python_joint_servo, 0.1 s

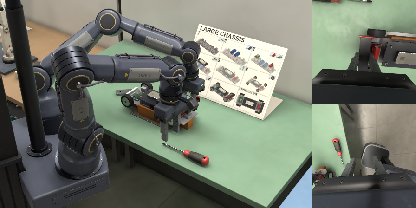R joints -27 -9 -34 115 -26 72 71, 311 -331 217, 0 0 -100, -93 -36 0, 48. L joints -26 64 13 57 -30 74 -113, 546 -85 108, 0 0 -100, -37 93 0, 27. Torso joints 529. Base. Camera -327 -1349 1101, 42 73 -54, 86 -51 -1
right.servo_j([-0.473, -0.161, -0.587, 2.004, -0.459, 1.265, 1.233])
right.gripper.move(0.048)
left.servo_j([-0.455, 1.109, 0.229, 0.997, -0.518, 1.293, -1.977])
left.gripper.move(0.027)
torso.move(0.529)
base.move(0.000, 0.000, 0.000)

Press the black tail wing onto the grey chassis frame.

left.servo_j([-0.447, 1.118, 0.231, 0.990, -0.516, 1.290, -1.985])
left.gripper.move(0.000)
